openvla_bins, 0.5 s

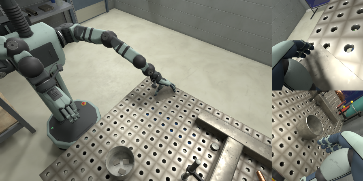R -264 78 602, -2 65 76, 78 49 -40, 81, tips 13 -10 103, 18 89 104, 3 90 105, -11 90 102. L 175 17 922, 7 80 59, -97 21 -16, 81, tips 12 21 97, 18 -100 97, 3 -101 98, -11 -101 95. Camera 716, 2 -65 -76

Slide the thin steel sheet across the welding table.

128 128 128 128 128 128 255 128 128 128 128 128 128 128 128 128 128 128 128 126 129 128 128 128 128 255 128 128 128 128 128 128 128 129 128 128 128 128
